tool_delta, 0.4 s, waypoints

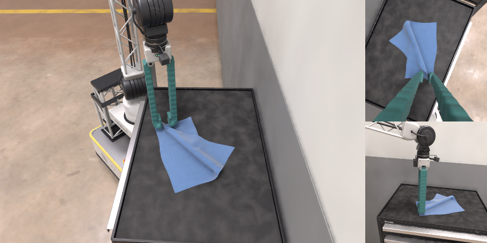R -86 683 722, 0 100 0, -98 0 -22, 24. Camera 1682, -2 69 72, 100 3 0

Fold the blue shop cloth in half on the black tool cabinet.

R518474461500500500512
